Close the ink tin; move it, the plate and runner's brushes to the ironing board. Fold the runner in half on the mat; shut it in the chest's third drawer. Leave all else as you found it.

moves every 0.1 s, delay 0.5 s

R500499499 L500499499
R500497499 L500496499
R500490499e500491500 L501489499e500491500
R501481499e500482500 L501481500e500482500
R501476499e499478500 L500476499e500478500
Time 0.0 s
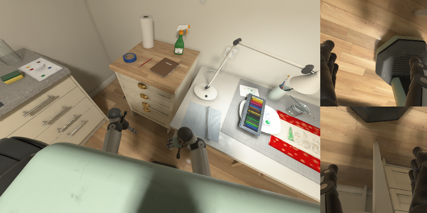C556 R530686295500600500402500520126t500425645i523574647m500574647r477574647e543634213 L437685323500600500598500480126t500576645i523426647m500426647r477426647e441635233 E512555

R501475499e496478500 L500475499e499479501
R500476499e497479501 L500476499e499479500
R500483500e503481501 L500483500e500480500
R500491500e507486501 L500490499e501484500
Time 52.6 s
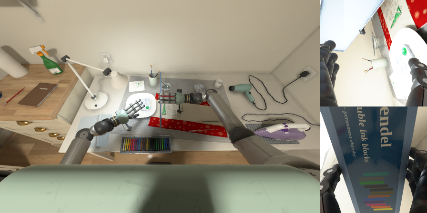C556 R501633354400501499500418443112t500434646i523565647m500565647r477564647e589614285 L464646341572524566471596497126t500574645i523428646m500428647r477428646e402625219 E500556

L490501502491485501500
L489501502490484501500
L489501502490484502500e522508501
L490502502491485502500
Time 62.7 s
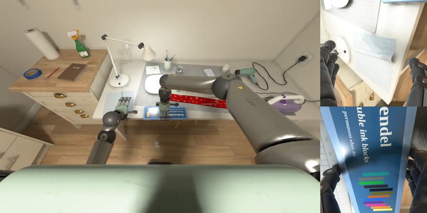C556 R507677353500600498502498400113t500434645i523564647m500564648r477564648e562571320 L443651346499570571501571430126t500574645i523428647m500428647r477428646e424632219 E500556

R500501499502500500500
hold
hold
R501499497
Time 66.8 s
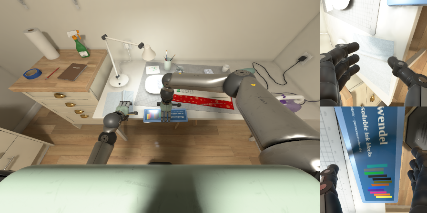C556 R510667350500600505496505400126t500426645i523572647m500572646r477572646e571568320 L445652345501569573500573431050t500535645i523467647m500467647r477467646e423632218 E500556

R531483501499518500500e523483493 L524512487509507499500
R532483502499518501500e524483492 L524512486510507498500
R532484502499518501500e521482493 L524512487510506498500
R531484501500518500500e520486492 L524512488509506499500
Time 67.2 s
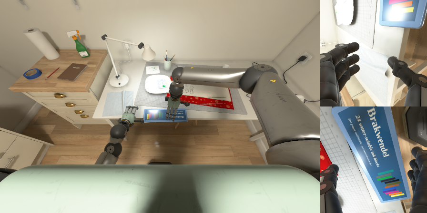C556 R523660351501600505470505405126t500426645i523572647m500572646r477572646e582562319 L456657340508558581495581442050t500535645i523467647m500467647r477467646e422629209 E500556

R529484501500517500500e520492490 L525511490508506499500
R528486500499518500500e518490491 L525512491508506498500
R525488500499518501500e515487491 L524511493508506497500
R522489500500518501500e511486492 L524510493507506497500
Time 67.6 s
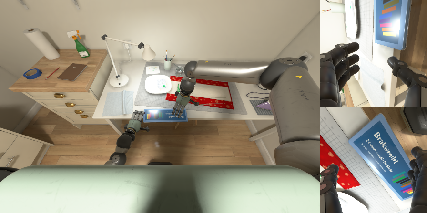C556 R537652352501600503445503417126t500426645i523572647m500572646r477572646e593553316 L467662335517546587492589455050t500535645i523467647m500467647r477467646e422626202 E500556

R521489500500518500500e510484493 L523509495506506497500
R521488500499518500500e509487493 L524510495506506497500
R521489499499517500500e511494492 L523510496507506497500
R522490499500517500500e513496490 L524510495507506497500
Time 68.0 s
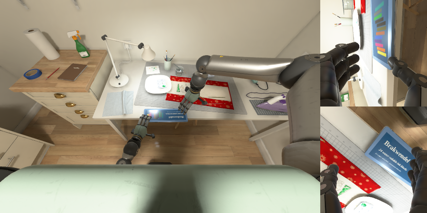C556 R549647353501600502424502435126t500426645i523572647m500572646r477572646e602548312 L477667331526534590491594467050t500535645i523467647m500467647r477467646e423626200 E500556

R522489500500518501500e512493490 L524508496507506497500
R521489499499518501500e510491491 L524509495506506497500
R521489499499518500500e510491491 L523509496506506497500
R518490499500516500500e508493492 L521509496506505498500
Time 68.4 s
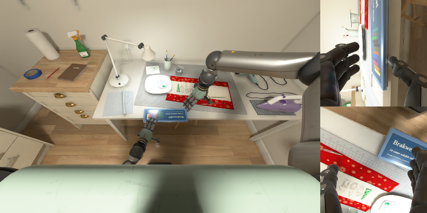C556 R559642353501600501410501457126t500426645i523572647m500572646r477572646e607541308 L488671330535524591492597477050t500535645i523467647m500467647r477467646e425627202 E500556

R514493499500512500500e506497494 L516507497505504498500
R509495499500507500500 L510503497
R503497499500503500500
L500500499500501500500
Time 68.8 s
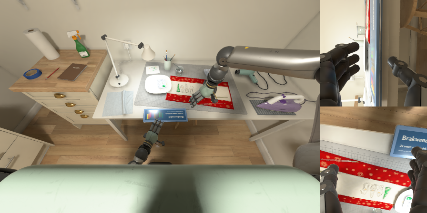C556 R568638353500600500401500483126t500426645i523572647m500572646r477572646e613539303 L499675328543513589495599488050t500535645i523467647m500467647r477467646e428630207 E500556

hold
hold
hold
hold
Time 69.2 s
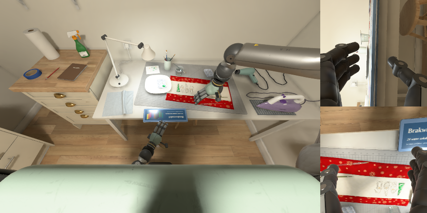C556 R574635353500600500400500499126t500426645i523572647m500572646r477572646e616537300 L505677327548507587497600494050t500535645i523467647m500467647r477467646e430632211 E500556

hold
R498499499
hold
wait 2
Ri500502499r500502500
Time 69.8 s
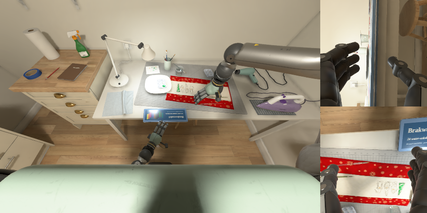C556 R574635353500600500400500499126t500426645i523572647m500572646r477572646e616537300 L505678327549507587496600494050t500535645i523467647m500467647r477467646e430632211 E500556

Ri500510496r500509497
Rt500499499i500517492m500501500r500517492
Ri500520489m500502500r500520489
Rt500498500i500519488r500520488
Ri500515489r500515490
hold
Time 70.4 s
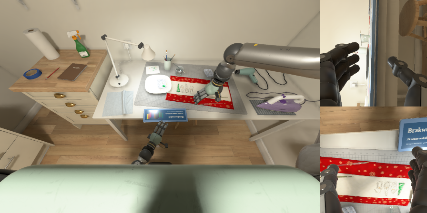C556 R574635353500600500400500499126t500426645i523573647m500572646r477573646e616537300 L505678327549507587496600494050t500535645i523467647m500467647r477467646e430632211 E500556

Rr500503497
hold
Rt500504500m500496500 L500499502
Rt500508500m500492500 L503500505500499500500t500496500i500502500m500502500r500502500
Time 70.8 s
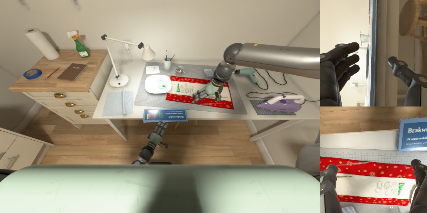C556 R574635353500600500400500499126t500424645i523596634m500574646r477597634e616537300 L505678327549507587496600494050t500535645i523467647m500467647r477467646e430632211 E500556

Rt500510499m500490500 L506500510t500499500i500501500r500501500
Rt500510499m500490500 L509500515t500498500i500501500
Rt500509499m500490500 L510501517500499500500t500493499i500504500m500504500r500504500
Rt500508500m500490500 L509501516t500499500i500501500m500501500r500500501
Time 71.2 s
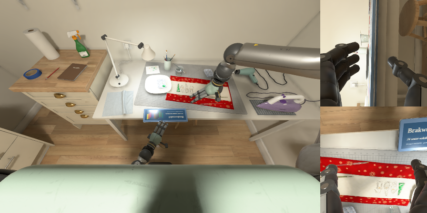C556 R574635353500600500400500499126t500424645i523602629m500574646r477600632e616537300 L506678327549507587496600494050t500535645i523467647m500467647r477467646e430632211 E500556

Rt500507500m500489500 L508500514i500501500r500501500
Rt500506500m500489500 L507500512
Rt500507499m500489497 L505500509
Rt500507500m500488493 L503500507
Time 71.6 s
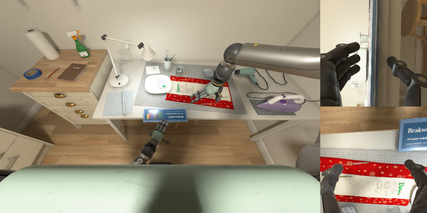C556 R574635353500600500400500499108t500436645i523602629m500561647r477599632e616537300 L509678333548507588496600494046t500533645i523468647m500469647r477468646e433633215 E500556

Rt500508500m500489489 L501500504
Rt500509498m500490487 L500499501
Rt500509495m500490491
Rt500509492m500490495
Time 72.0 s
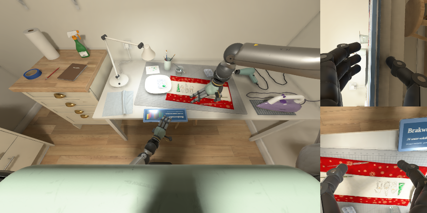C556 R574635353500600500400500499087t500444645i523602629m500548646r477599632e616537300 L512678339547507588497600494044t500531645i523470647m500470647r477470647e438634220 E500556

Rt500509489m500490498
Rt500510488m500495500 Lt500499500i500502500m500502500r500501500
Rt500510491m500495500 Lt500495500i500505500m500505500r500505500
Rt500508495m500495500 Lm500505500
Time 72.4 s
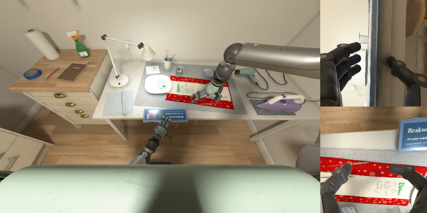C556 R574635353500600500400500499062t500453644i523602629m500533633r477599632e616537300 L513679340547507588496600494044t500532645i523470647m500470647r477470646e439635222 E500556

Rt500507499 Lt500495500i500505500m500505500r500505500
Rt500506501 Lt500495500i500505500m500505500r500505500
Rt500507501 Lt500495500i500505500m500505500r500505500
Lt500496500i500505500m500505500r500505500
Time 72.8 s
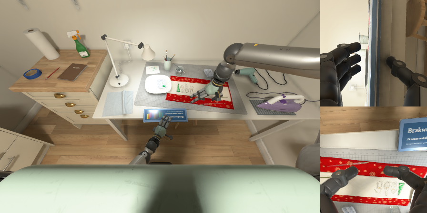C556 R574635353500600500400500499039t500466632i523602629m500523631r477599632e616537300 L513679340547507588496600493043t500531645i523471647m500470647r477470646e439635222 E500556

Rt500504500 Lt500496500i500505500m500505500r500505500
Rt500500499m500498499 Lt500496500i500505500m500505500r500505500
Rt500502498i500497503m500494497r500502499 Lt500496500i500505500m500505500r500505500
Rt500502500i500501500m500501500r500504497 Lt500496500i500505500m500505500r500505500
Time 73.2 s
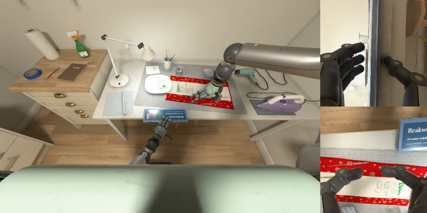C556 R574635353500600500400500499027t500474629i523602629m500519630r477599632e616537300 L513679340547507588496600493031t500525645i523477647m500477647r477477646e439635222 E500556

Rm500502501 Lt500496500i500505500m500505500r500505500
Lt500496500i500505500m500505500r500505500
Lt500496500i500505500m500505500r500505500
Rr500502498 Lt500498499i500501499m500502499r500501499
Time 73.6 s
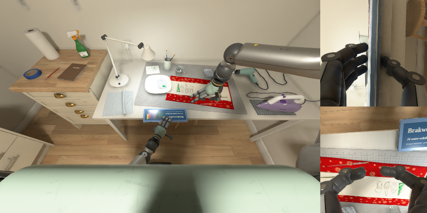C556 R574635353500600500400500499022t500478629i523602629m500518630r477599632e616537300 L513679340547507588496600493020t500521645i523483647m500483647r477482646e439635222 E500556

Lt500491497i500505498m500505498r500504498
Lt500483492i500509496m500509496r500508496
Lt500478489i500512495m500512495r500512495
Lt500480490
Lt500479490i500513495m500513495r500512496
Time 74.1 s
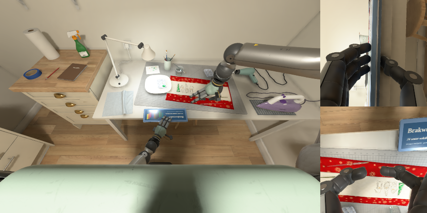C556 R574635353500600500400500499020t500480629i523601630m500518630r477601631e616537300 L513679340547507588496600494012t500517645i523487647m500487647r477487647e439635222 E500556

hold
hold
Lr500512495
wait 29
L499499499
L499495499502500499500
L499491499504500498500
L498483500506499496500i500512495
L495476502508498496500
L487467506507496497500i500514494r500510496
L478460509504494499500
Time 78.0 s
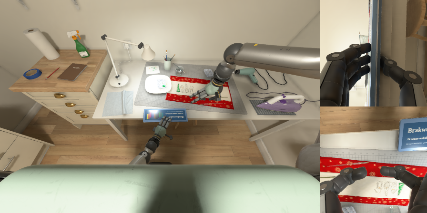C556 R574635353500600500400500499020t500480629i523601630m500518630r477601631e616537300 L513678340547507588497600494009t500515644i523488646m500488647r477488646e439635222 E500556

L473458511502492499500
L471460511502492499500
L470463511503492500500
L468465512502493500500
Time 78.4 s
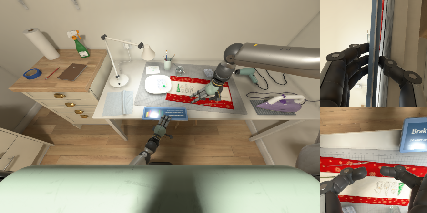C556 R574635353500600500400500499020t500480629i523601630m500518630r477601631e616537300 L511671341545497589501600502009t500515644i523487647m500488647r477490646e439634221 E500556

L464467513501494500500t500480490
L462470512501494500500m500513494
L462471512501494500500
L462472513501495500500
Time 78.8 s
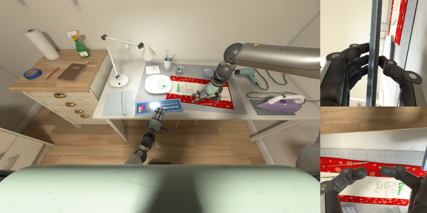C556 R574635353500600500400500499020t500480629i523601630m500518630r477601631e616537300 L500654346535495593502600505009t500515644i523487647m500488647r477490646e436633216 E500556

L462471513501495500500t500480491
L463471512501494500500
L469476510501495500500
L478482507501497500500
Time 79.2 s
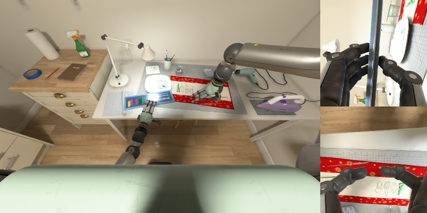C556 R574635353500600500400500499020t500480629i523601630m500518630r477601631e616537300 L484641352526494596502600506009t500515644i523487647m500488647r477490646e432632214 E500556

L488490503
L496496500501499501500
hold
hold
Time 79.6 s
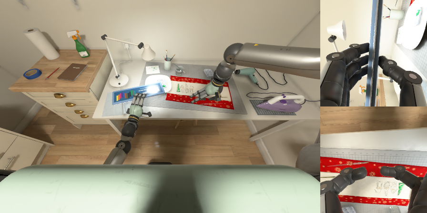C556 R574635353500600500400500499020t500480629i523601630m500518630r477601631e616537300 L468629357518494598502600506009t500515644i523487647m500488647r477489646e427632215 E500556

Li500515493
hold
Lr500509496 B501497500
B503488500
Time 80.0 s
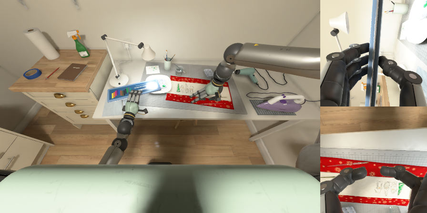C556 R574635353500600500400500499020t500480629i523601630m500518630r477601631e617537300 L464626359516494598501600506009t500515644i523487647m500488647r477490646e424632216 E500556

B506477501
B509465501
B511455501
B513447501
B515442501
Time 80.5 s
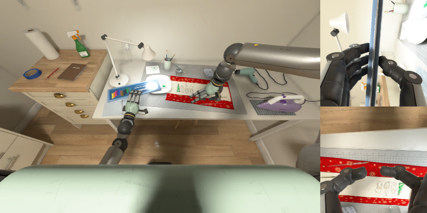C556 R574635353500600500400500499020t500480629i523601630m500518630r477601631e617537300 L464626359516493598501600506009t500515644i523487647m500488647r477489646e425632216 E500556

B516438501
B516437501
B516437501
B515442501
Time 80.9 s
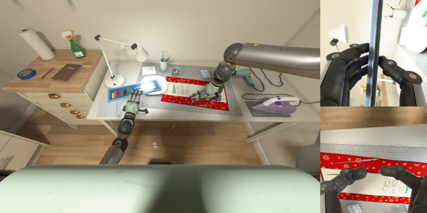C556 R575635353500600500400500499020t500480629i523601630m500518630r477601631e618537300 L464626359516494598501600506009t500515644i523487647m500488647r477489646e426632216 E500556

B514446501
B511456501
B509463500
Lt500481491 B507473500
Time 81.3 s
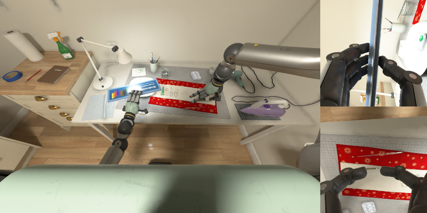C556 R574635353500600500400500499020t500480629i523601630m500518630r477601631e617537300 L464626359516494598501600506009t500515644i523487647m500488647r477489646e425632216 E500556

B504485500
hold
hold
hold
